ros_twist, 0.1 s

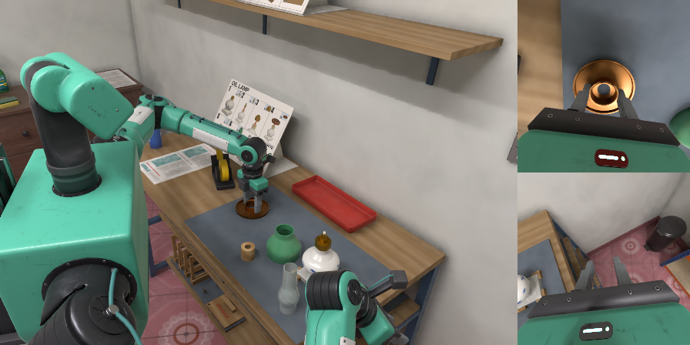R 598 -221 168, 70 4 -71, 5 -100 0, 37. L 464 421 30, -1 0 -100, 40 -92 0, 50. Camera 220 -636 821, 21 83 -52, 97 -24 1

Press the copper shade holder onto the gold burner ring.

right_twist: {linear: {x: 0.000, y: 0.000, z: 0.000}, angular: {x: 0.00, y: 0.00, z: 0.00}}
right_gripper: {position: 0.037}
left_twist: {linear: {x: 0.000, y: -0.005, z: 0.058}, angular: {x: -0.01, y: 0.02, z: -0.09}}
left_gripper: {position: 0.043}
